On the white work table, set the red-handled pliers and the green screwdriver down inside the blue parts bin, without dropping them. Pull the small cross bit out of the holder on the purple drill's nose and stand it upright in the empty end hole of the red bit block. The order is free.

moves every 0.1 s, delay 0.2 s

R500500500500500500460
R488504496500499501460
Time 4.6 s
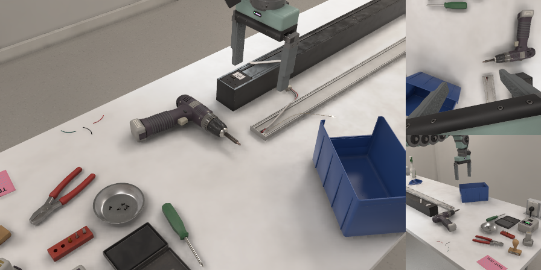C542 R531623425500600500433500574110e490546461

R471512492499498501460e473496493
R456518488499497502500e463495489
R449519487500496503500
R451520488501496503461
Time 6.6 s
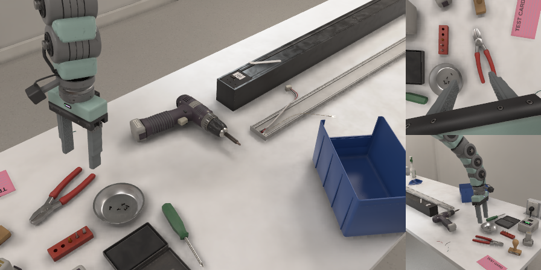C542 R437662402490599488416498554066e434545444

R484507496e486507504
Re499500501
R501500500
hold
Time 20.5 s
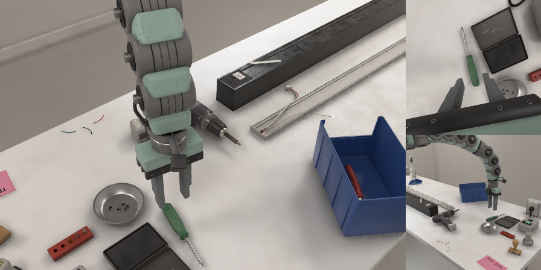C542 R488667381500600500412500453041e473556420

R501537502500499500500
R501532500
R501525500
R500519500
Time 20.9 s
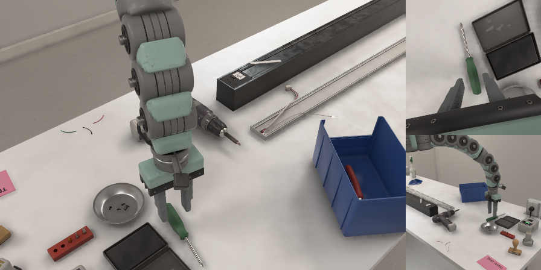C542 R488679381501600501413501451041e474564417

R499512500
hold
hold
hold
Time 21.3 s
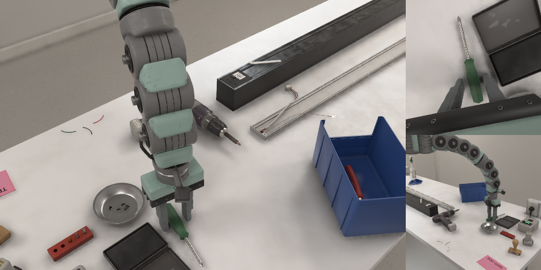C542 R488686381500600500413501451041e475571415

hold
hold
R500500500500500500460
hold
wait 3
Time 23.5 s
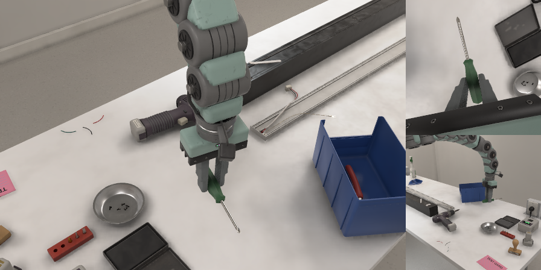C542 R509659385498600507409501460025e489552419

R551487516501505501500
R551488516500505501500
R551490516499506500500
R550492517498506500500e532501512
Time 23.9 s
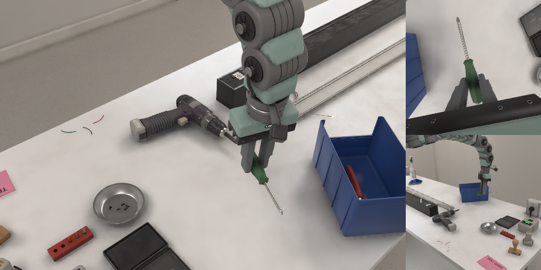C542 R531653392498599510406501467025e503549421

R550496518497505499500e528508514
R551499519497505498500e526510515
R551500519497506498500
R552500518497506497500
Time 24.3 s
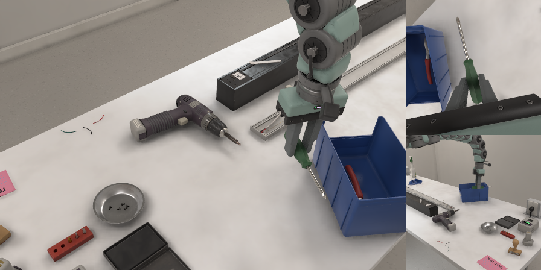C542 R552650399498600508403500474025e518549426

R551501518496506497500
R551501518496506497500
R550501517497506497500
R544501514499506498500
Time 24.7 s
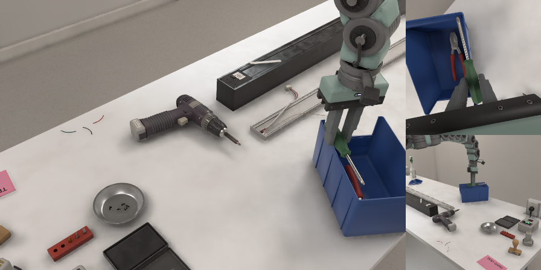C542 R574650407502600503401502483025e532551432

R526501509
R510500504
R500499499499500499500
hold
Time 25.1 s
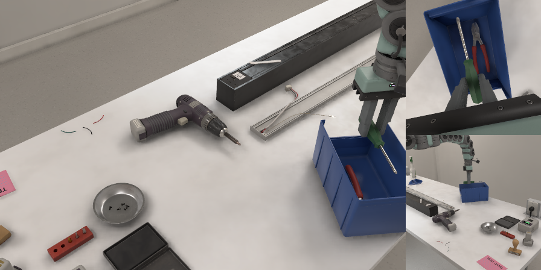C542 R592650413504600501401504490025e545554437

R499500499
hold
hold
hold
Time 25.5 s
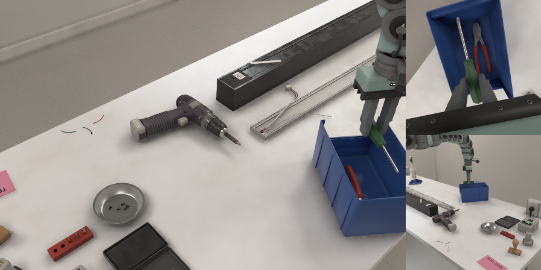C542 R592650413505600500401505490025e544553437

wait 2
R504521502501500495500
R508543505501500490500
R509554508501500489500
R511551508500500491500
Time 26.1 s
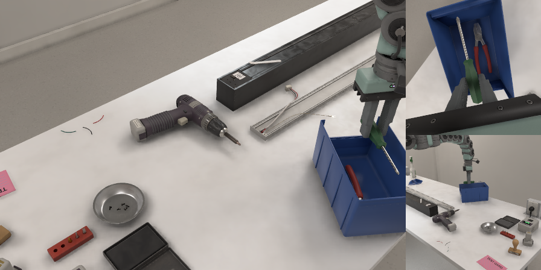C542 R592653412507600501401507490025e544556437

R511544505499500493500
R510537504499500494500
R508529502499500495500
R505522502500500496500
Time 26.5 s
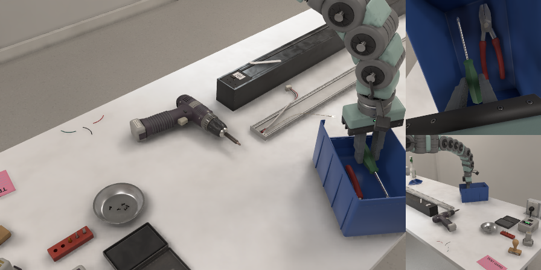C542 R596675415519598503402519490025e542572437

R503513501
hold
hold
hold
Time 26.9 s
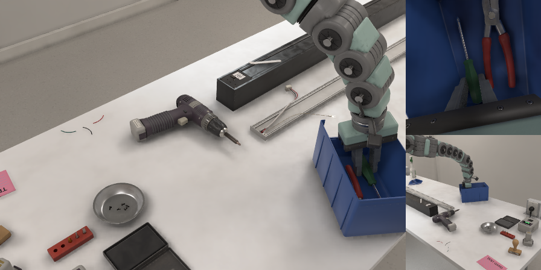C542 R598684416524597503403524490025e541582438

hold
hold
hold
R500500501
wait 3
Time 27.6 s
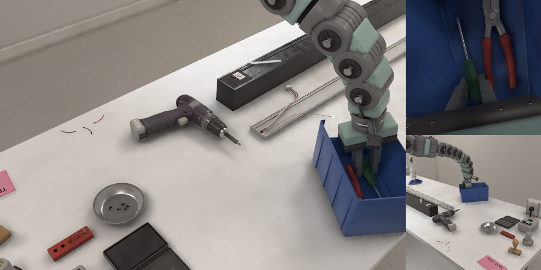C542 R598684416524597502403524490025e541582438

R500500500500500500515
R501500500500500500507
hold
R500500500
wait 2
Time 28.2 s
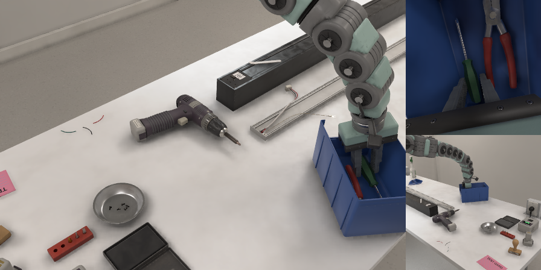C542 R599684416524597502403524490032e541582438

hold
hold
R497478500500500503500
R493456499499500506500
R490444495499500508500
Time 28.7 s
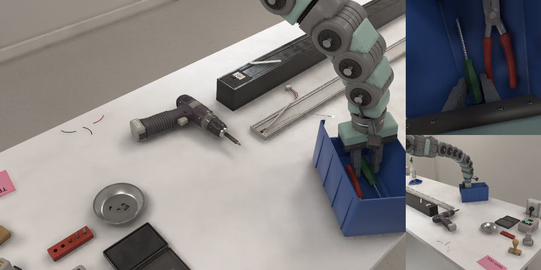C542 R598684416523597503403524490032e541582438

R489444498501499509500
R484445501504496509500
R478449500507494509500
R467467505511491509500
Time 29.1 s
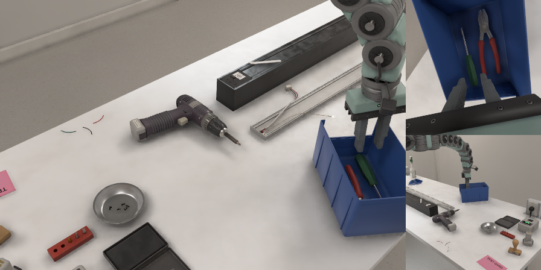C542 R594661416513599502401513489032e542563438

R458484510514489508500
R453495513516488507500
R452501513516487506500
R452507513516486505500e485509483
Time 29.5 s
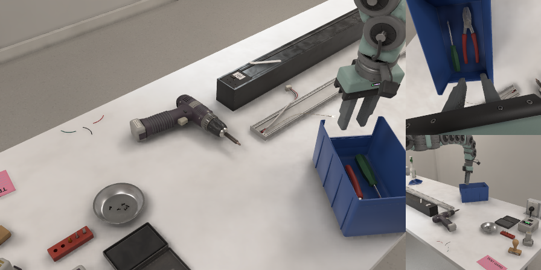C542 R579649419501599517403505478032e536555433

R451510513515486505500
R449515513514486507500
R447522514513486508500
R448527513511485509500e507511491
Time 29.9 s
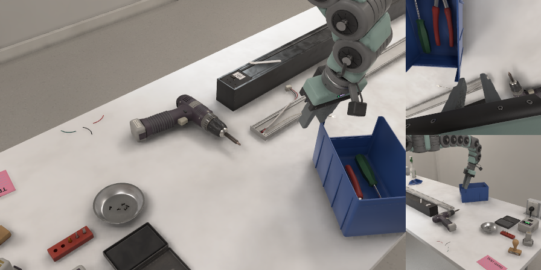C542 R559652424490592537408506460032e528559427

R449530512509485509500e510513495
R453529511508486510500e514519500
R457527510506487510500e511525503
R475516505503491507500
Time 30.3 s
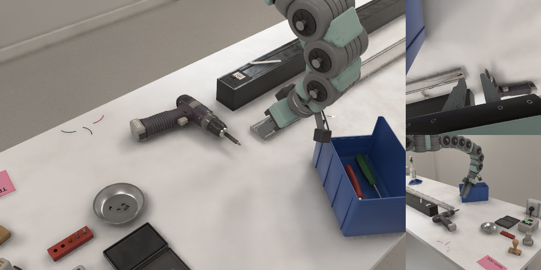C542 R538665430471584547418503443032e528566423

R489507502501496503500
hold
hold
hold
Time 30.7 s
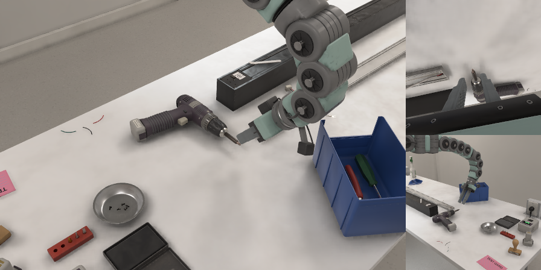C542 R529670432460579547424500435032e530574424

hold
R498512503500499500490
R495524506
R495526508
R496521504
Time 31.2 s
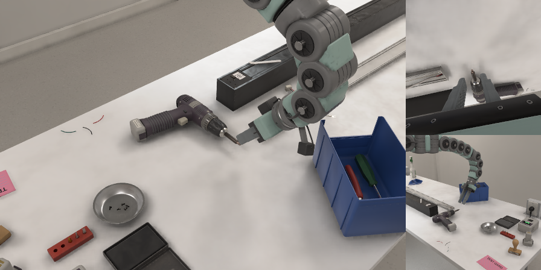C542 R528672432460579547424500435032e530575425

R497516503
R498512503
R499507501
hold
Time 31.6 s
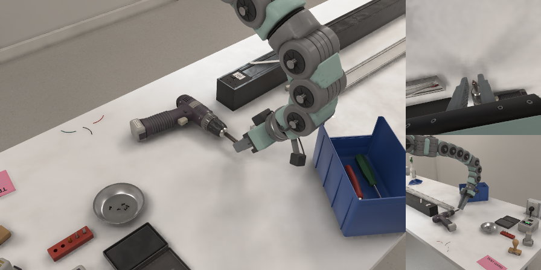C542 R526681435459578547424500434022e529584426

hold
hold
R500500500500500500478
hold
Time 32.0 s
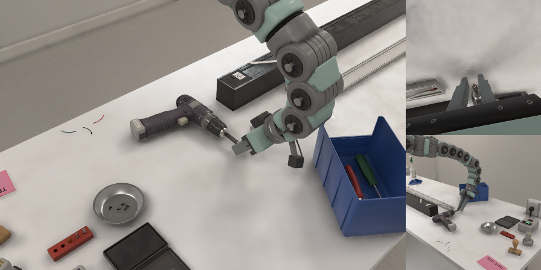C542 R526683435460579547424500434022e529585427

hold
hold
hold
hold
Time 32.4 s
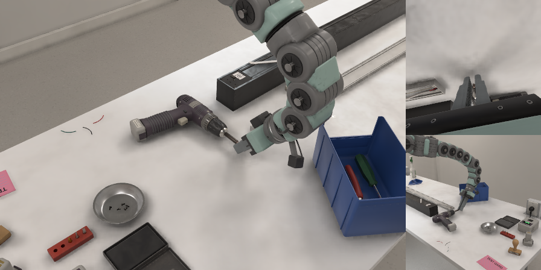C542 R526683435460579547424500434007e529585427

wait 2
R505500495e505503501
R510500490e509510503
R514500486e510517508
R511501489e512524513
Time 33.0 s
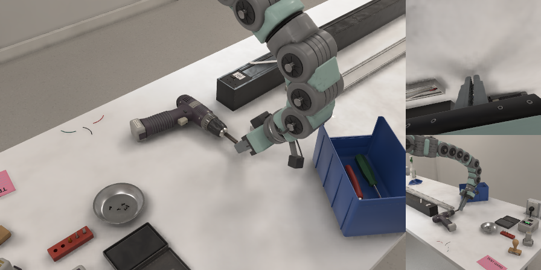C542 R526683434460579547424500435005e530585427

R506501493e508518511
R501501498e503509507
hold
hold
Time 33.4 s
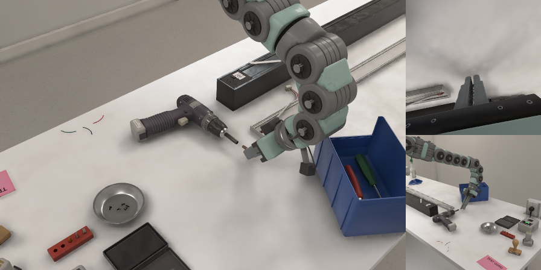C542 R531683429460579547424500435005e534593430

R500494499499501499500
R499488498499502499500e487479489
R495483496499504498500e485463480
R495478495498505498500
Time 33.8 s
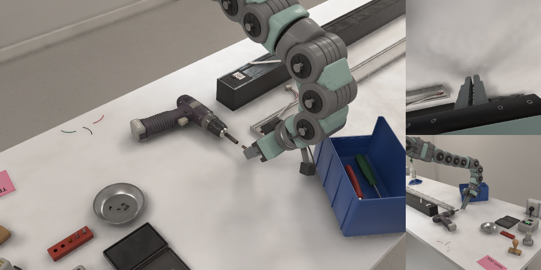C542 R531682430460579546424500435005e533593431

R487475491497509497500
R480474485496512497500
R471478478495515497500
R467484476494517496500
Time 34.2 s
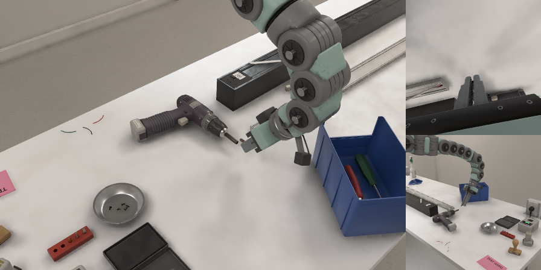C542 R528674427466582546420500440005e526575422

R464491475493517496500e459470484
R464495474492517497500e451483491
R463498475492517499500e447492497
R462499474491516499500e446495502
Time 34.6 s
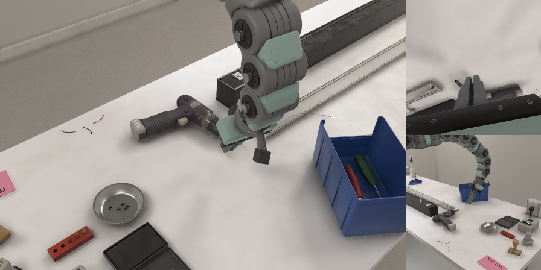C542 R515667417481588544408500460005e511559414

R463500474490516499500e449498504
R463500475490516499500e457493503
R464500475490516500500e463493503
R464499474490516501500e467493503
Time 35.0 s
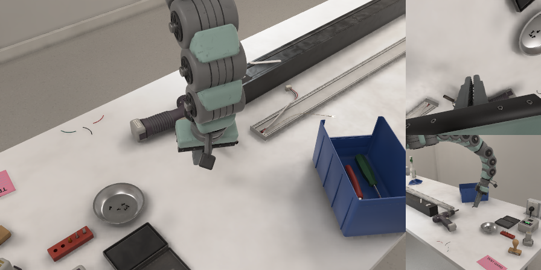C542 R499667407492593536401497484005e489557414

R465500476491516501500e471493501
R465499475491516502500e474493501
R465500475490515504500e477497504
R465500475489515505500e482496504
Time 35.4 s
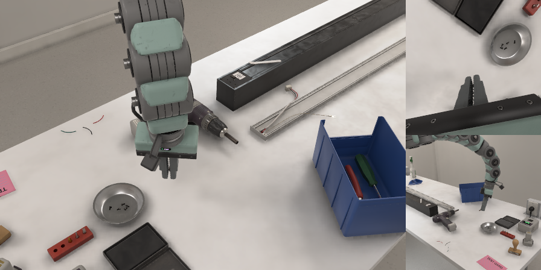C542 R483667396498597524400496508005e475554415

R466500477490515505500e485495503
R466499477490515506500e487497503
R468500478489514506500e491497504
R469500478489514507500e492500504
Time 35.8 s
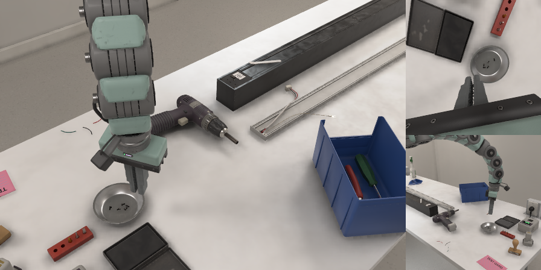C542 R469666386496599510405493531005e466552416

R469499477488513507500e494501503
R470499478488513507500e495502503
R469499478487513506500e496501502
R470500478487513506500e495504503
